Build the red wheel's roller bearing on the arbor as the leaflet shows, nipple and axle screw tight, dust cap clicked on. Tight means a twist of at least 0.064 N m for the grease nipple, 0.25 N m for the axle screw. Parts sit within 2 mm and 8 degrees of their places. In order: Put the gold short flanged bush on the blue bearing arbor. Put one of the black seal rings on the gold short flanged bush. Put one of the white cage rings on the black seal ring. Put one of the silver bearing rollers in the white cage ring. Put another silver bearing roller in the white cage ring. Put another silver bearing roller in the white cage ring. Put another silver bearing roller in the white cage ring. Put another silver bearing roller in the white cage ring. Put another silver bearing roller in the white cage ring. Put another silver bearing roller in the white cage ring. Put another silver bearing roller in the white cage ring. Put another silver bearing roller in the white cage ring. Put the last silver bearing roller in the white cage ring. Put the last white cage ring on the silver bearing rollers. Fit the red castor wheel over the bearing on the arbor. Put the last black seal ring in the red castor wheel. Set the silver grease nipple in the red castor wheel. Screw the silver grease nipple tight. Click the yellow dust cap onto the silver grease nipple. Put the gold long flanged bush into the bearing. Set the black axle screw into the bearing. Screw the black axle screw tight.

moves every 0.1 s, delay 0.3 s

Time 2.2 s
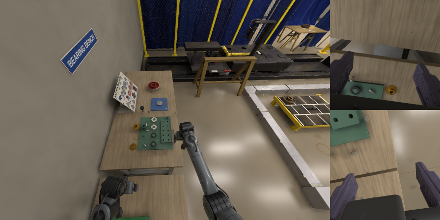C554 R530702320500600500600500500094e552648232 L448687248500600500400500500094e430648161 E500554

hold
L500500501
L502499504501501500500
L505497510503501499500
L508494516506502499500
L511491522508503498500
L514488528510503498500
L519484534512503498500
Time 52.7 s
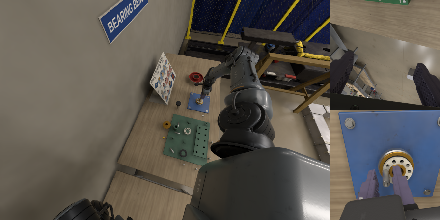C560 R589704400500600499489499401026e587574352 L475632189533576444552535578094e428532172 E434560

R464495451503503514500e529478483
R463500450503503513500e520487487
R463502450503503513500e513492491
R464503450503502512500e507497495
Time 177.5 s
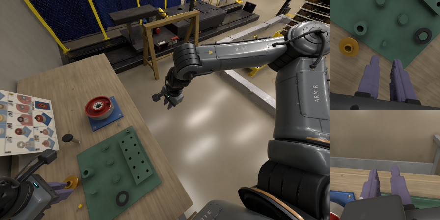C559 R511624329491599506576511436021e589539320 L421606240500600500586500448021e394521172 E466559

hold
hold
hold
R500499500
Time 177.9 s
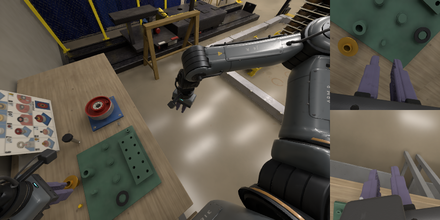C559 R520625326500600500585500448021e590537319 L421605241500600500586500448021e394521172 E466559

R500497500e500496500 L500497500e500496500
R500493500e500492500 L500492500e500492500
R500488500e500487500 L500488500e500487501
R500483500e500483500 L500484500e500483501
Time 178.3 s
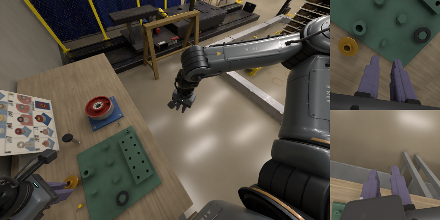C559 R520624326500600500585500448021e590537319 L421604240500600500586500448021e394520172 E466559

R500479500e500480500 L500480500e500480500
R500476500e500478499 L500476500e501478499
R500474500e500477499 L500473500e502477499
R500475500e500478499 L500475500e501478500
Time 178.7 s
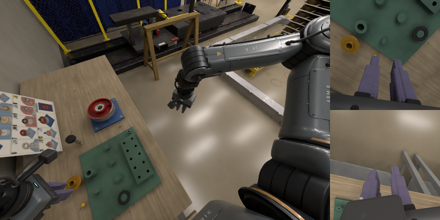C559 R521621325500600500585500448021e592534318 L423601239500600500586500449021e396518171 E466559

R500478500e500479500 L500478500e500479500
R500480500e499479500 L500480500e500479501
R500480500e499479500 L500480500e500479501
R500479500e500479500 L500479500e500479500
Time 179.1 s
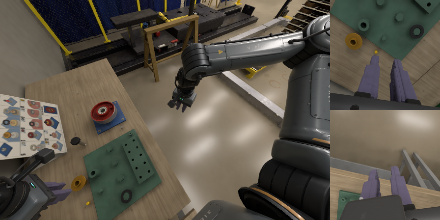C559 R526621324500600500585500448021e597535317 L428601238500600500586500448021e401519170 E466559

R500480500e500480500 L500480500e500480500
R500480500e500480500 L500480500e500480500
R500480500e500480500 L500480500e500480500
R500481500e500480500 L500481500e500480501
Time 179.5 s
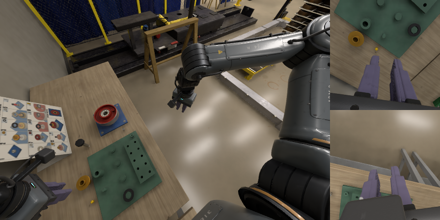C559 R522621325500600500585500448021e593533318 L423601240500600500586500448021e397517171 E466559

R500480500e500480500 L500480500e500480500
R500481500e500480500 L500481500e500480500
R500480500e500480500 L500480500e500480500
R500480500e500480500 L500480500e500480500
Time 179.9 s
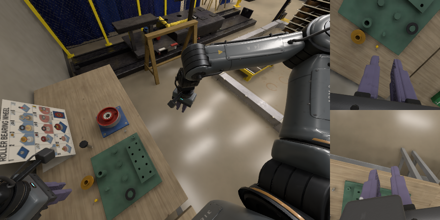C559 R519624327500600500585500448021e590537320 L421604241500600500586500449021e394520173 E466559

R500480500e500480500 L500480500e500480500
R500480500e500480500 L500480500e500480500
R500480500e500480500 L500480500e500480500
R500480500e500480500 L500480500e500480500
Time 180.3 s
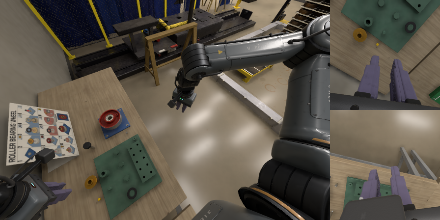C559 R520621326500600500586500448021e591534319 L421601240500600500586500449021e395518171 E466559

R500480500e500480500 L500480500e500480500
R500480500e500480500 L500480500e500480500
R500481500e500481500 L500481500e500480501
R500484500e499482501 L500484500e499482501
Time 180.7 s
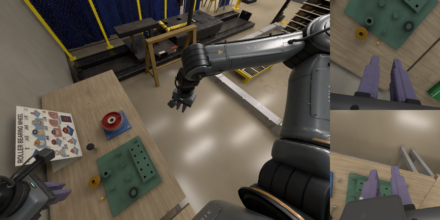C559 R520624326500600500585500447021e591536318 L421604241500600500585500448021e394520173 E466559

R500488500e499484501 L500488500e498484502
R500492500e499490501 L500492500e499490501
hold
hold
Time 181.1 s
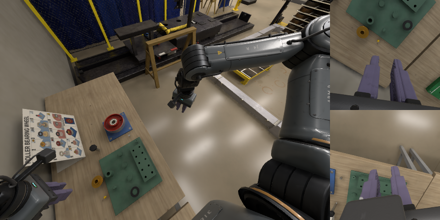C559 R523624326500600500586500448021e593536319 L424604240500600500586500449021e398520172 E466559

hold
hold
hold
B500500501
B498499508
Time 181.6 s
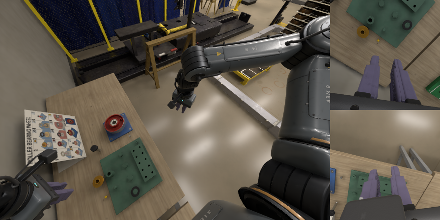C559 R520625329500600500585500448021e590537321 L421605243500600500586500448021e394521175 E466559

B495497519
B492495532
B490493544
B488491554
B486490563
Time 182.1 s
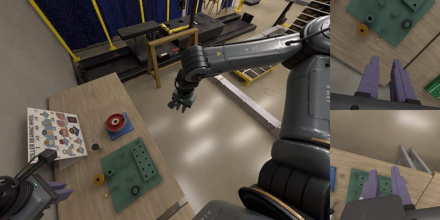C559 R516625328500600500587500451021e587537323 L421605239500600500587500452021e396521170 E466559

B484489569
B483488573
B483487574
B483488574
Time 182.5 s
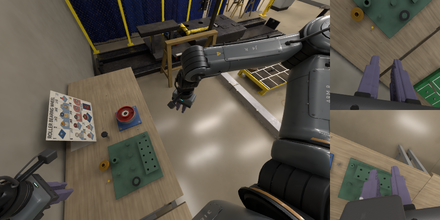C560 R515628324500600500588500452021e584540321 L421608234500600500588500452021e399523160 E466559

B484488571
B485489566
B486491559
L500500500 B488492550
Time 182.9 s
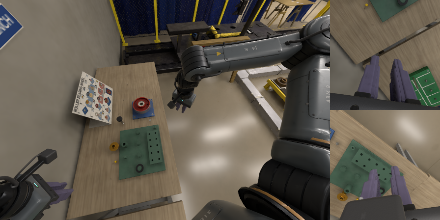C559 R514631323500600500590500455021e585543322 L423611229500600500590500456021e402526158 E466559

B491494539
B494496527
B497498514
B501499507
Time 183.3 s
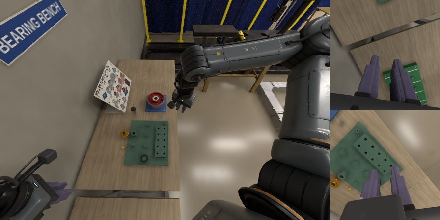C559 R515627324500600500587500450021e585538320 L419607236500600500587500451021e394522165 E466559

B506501511
B512503523
B518504537
B523505548
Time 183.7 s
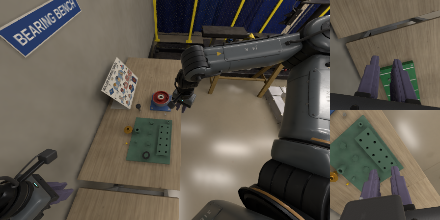C559 R520627326500600500586500450021e590539320 L423608238500600500587500450021e397523169 E466559

B527507557
B531508565
B534508570
B535509574
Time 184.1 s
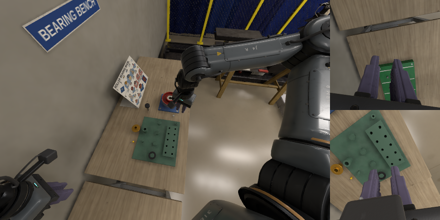C559 R516626324500600500588500452021e582537323 L421606234500600500588500453021e397521163 E466559

B536509574
B535509573
B533509570
B531508564
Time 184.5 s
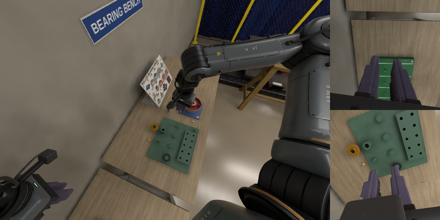C558 R509624333500600500590500455021e580536332 L418604239500600500590500456021e397519168 E466559

B527507557
B522505547
B517504536
B512502524
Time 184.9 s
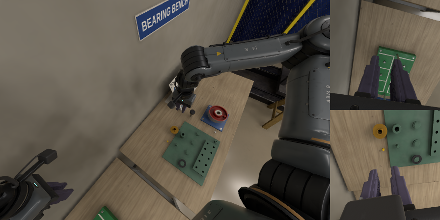C559 R513626327500600500587500451021e580538325 L418606237500600500588500452021e394522166 E466559

B506501512
hold
hold
hold
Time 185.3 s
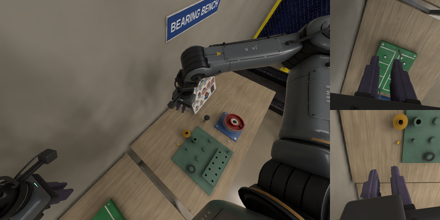C558 R520625329500600500586500449021e591537322 L423605241500600500586500450021e397520173 E466559

hold
R505509487500502500540
R510519474500503500540
R514531466500504500540
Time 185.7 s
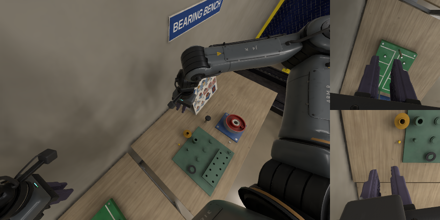C559 R523625328500600500585500448021e593537321 L424605242500600500586500449021e397520174 E466559

R515540463500504500540
R515544462500503500540e500519506
R516545462500503500527e496519507
R515545463500503500500e495530509
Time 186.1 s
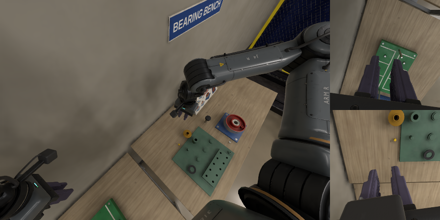C559 R527635316500600500583500444036e596543322 L424605242500600500586500449021e397520174 E466559

R514546463500503500500e494539510
R514546464500503500500e494544508
R514546465500503501500
R515547464500503501500
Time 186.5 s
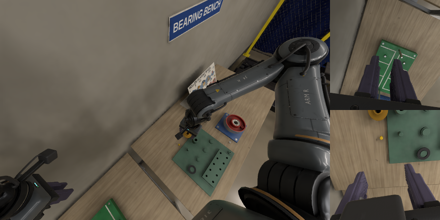C558 R534656300500600500580500440061e593556326 L424605242500600500586500449021e397521174 E466559

R514547464500503500500
R514547465500503500500
R514547466500503500500e494546495
R514547466500503500500e510555486
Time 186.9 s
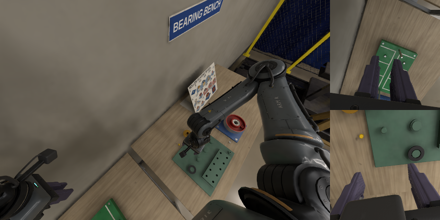C559 R540676284500600500577500436070e588575328 L424605242500600500586500449021e397520174 E466559

R512547467500503501500e523556477
R512542473500504500500e519542479
R509534481500503500500
R503520491
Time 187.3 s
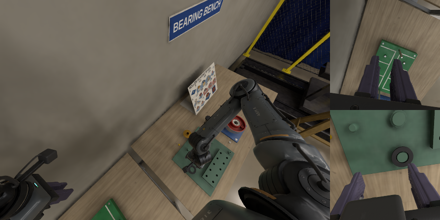C558 R547700267500600500574500432070e590598322 L424605242500600500586500449021e397520174 E466559

R501506497
hold
hold
R500506500
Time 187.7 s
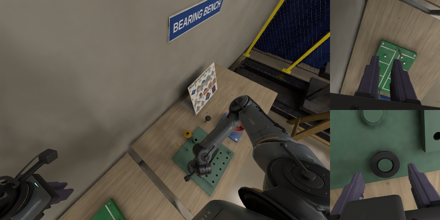C559 R549710261500600500572500430070e592606318 L424605242500600500586500449021e397520174 E466559

R500513500
R500516500499501500500
R499514500
R500511501
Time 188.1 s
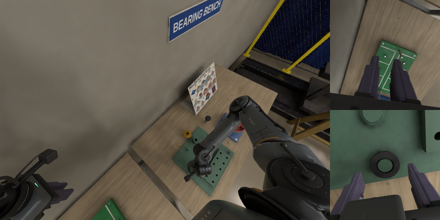C559 R549713261500600500572500430070e591607317 L424605242500600500586500449021e397520174 E466559

R500508500
R500505500
hold
hold
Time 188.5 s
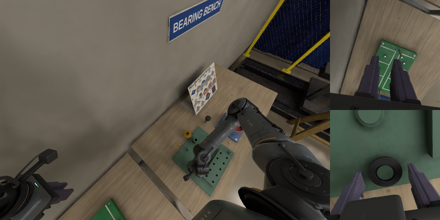C559 R549718262500600500571500430070e591609316 L424605242500600500586500449021e397520174 E466559

hold
R500500500500500500460
R500500500500500500460
R500500500500500500460
hold
R500500500500500500460
R500500500500500500490
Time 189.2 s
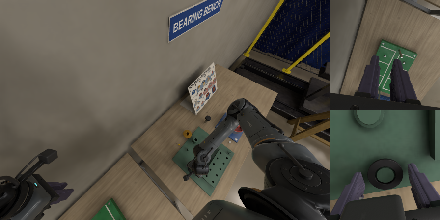C559 R549719261500600499571500430065e591609316 L424605242500600500586500449021e397520174 E466559

R501495501500500500490
R501486501500501500490
R510480509500504500500e525486499
R526479523500508500500e552473493
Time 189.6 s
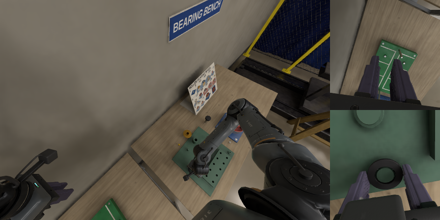C559 R549718261500600499571500430054e591608316 L424605242500600500586500449021e397520174 E466559

R540481533500510500500
R545484538501511500500
R544487539500511500500
R545488539500510500500
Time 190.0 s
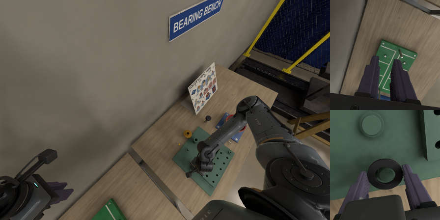C559 R557710268500600499565499424054e610597314 L424605242500600500586500449021e397521174 E466559

R546489540500509500500
R546490539500509500500
R546491540501510500500
R546492540501510500500
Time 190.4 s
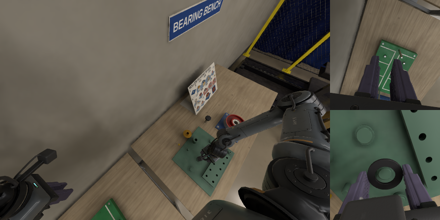C560 R580705285500600499551499414054e632581299 L424607239500600500586500449021e398522170 E466559

R546492540500509500500
R546492540500509500500
R546492540500510499500e509493486
R546493540500510499500e507498491
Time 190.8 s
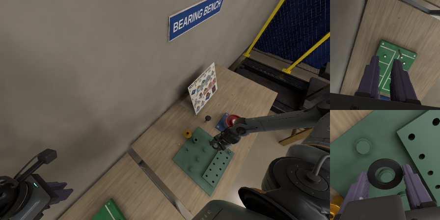C560 R600701303499600500538500407054e642571287 L424607239500600500586500449021e398522170 E466559

R546494540500510500500
R546495540500510500500
R547496540500510499500
R546497540500510499500
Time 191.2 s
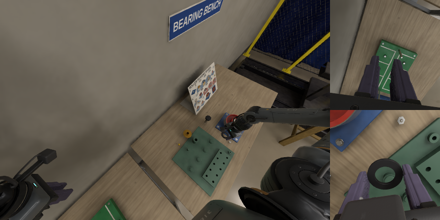C560 R618698318500600500525500403054e645569282 L424607239500600500586500449021e398522170 E466559

R541501536501510500500
R531508527501510500500
R519510517500507499500
R508506507500503499500
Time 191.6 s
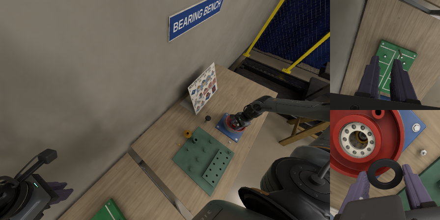C559 R640695340499600500507500400054e641569290 L424605242500600500586500449021e397520174 E466559

hold
hold
hold
hold
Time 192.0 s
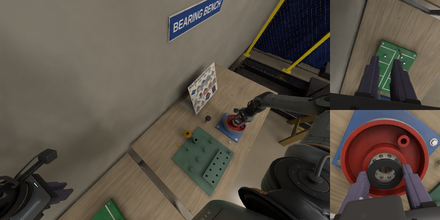C559 R645698345500600500501500400054e638572294 L424605242500600500586500449021e397520174 E466559

R500502500500500501500
R500505501
R500506500
R500506500
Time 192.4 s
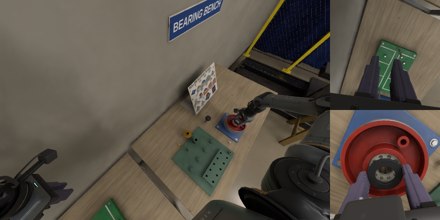C559 R645698345500600500501500400054e638572294 L424605242500600500586500449021e397520174 E466559

R500506500
R500506500
hold
R500501500
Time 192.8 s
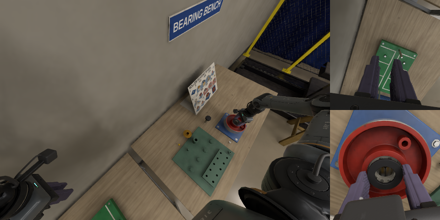C559 R645701345499600500501500400054e637574296 L424605242500600500586500449021e397520174 E466559

hold
hold
R500501500500500500514
R500501500500500500506
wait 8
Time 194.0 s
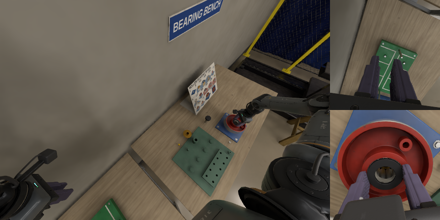C559 R645702345499600500501500400054e637574296 L424605242500600500586500449021e397520174 E466559

R499494499500499501500
R497483496500498501500
R494480484500496500500
R487487465500493499500e519485471
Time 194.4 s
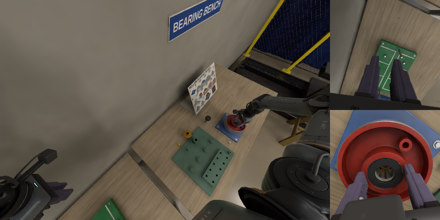C559 R645701345499600500501500400060e637573296 L424605242500600500586500449021e397520174 E466559

R482498452500491499500e518487470
R480509450500490500500
R481519453500490500500
R483527457500491500500e496499508 Le500500499
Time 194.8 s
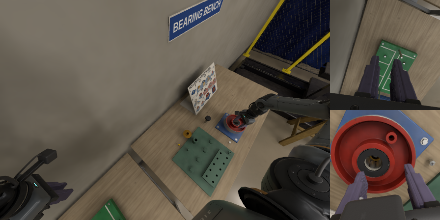C558 R640695331500600500511500401060e645567284 L424605242500600500586500449021e397520174 E466559

R486532466500493500500e490506519
R492533478500495500500e488516523
R496525489500497501500e490515518
R499512496
